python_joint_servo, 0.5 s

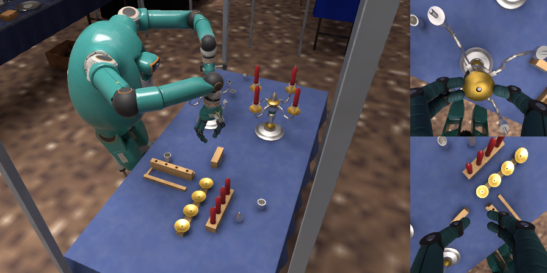R joints 81 82 -70 97 -82 92 3, 444 -384 1003, -6 -6 -100, -86 -50 8, 30, tips 0 -24 145, 12 23 146, -12 23 146. L joints 86 35 -68 98 -95 90 -3, 427 12 954, 3 -5 -100, 13 -99 5, 44, tips 0 32 131, 12 -30 131, -12 -30 131. Torso joints 487. Base. Camera 500 -1387 1883, -5 75 -66, 100 6 -2
right.servo_j([1.421, 1.430, -1.218, 1.692, -1.437, 1.612, 0.051])
right.gripper.move(0.030)
right.move_thumb(0.000, -0.024, 0.145)
right.move_index(0.012, 0.023, 0.146)
right.move_middle(-0.012, 0.023, 0.146)
left.servo_j([1.507, 0.617, -1.180, 1.717, -1.663, 1.577, -0.053])
left.gripper.move(0.044)
left.move_thumb(0.000, 0.032, 0.131)
left.move_index(0.012, -0.030, 0.131)
left.move_middle(-0.012, -0.030, 0.131)
torso.move(0.487)
base.move(0.000, 0.000, 0.000)

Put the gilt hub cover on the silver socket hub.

right.servo_j([1.421, 1.429, -1.218, 1.691, -1.437, 1.612, 0.050])
right.move_index(0.012, 0.023, 0.147)
right.move_middle(-0.012, 0.023, 0.147)
left.servo_j([1.488, 0.609, -1.193, 1.706, -1.678, 1.561, -0.062])
left.gripper.move(0.029)
left.move_thumb(0.000, 0.028, 0.129)
left.move_index(0.012, -0.027, 0.130)
left.move_middle(-0.012, -0.026, 0.130)
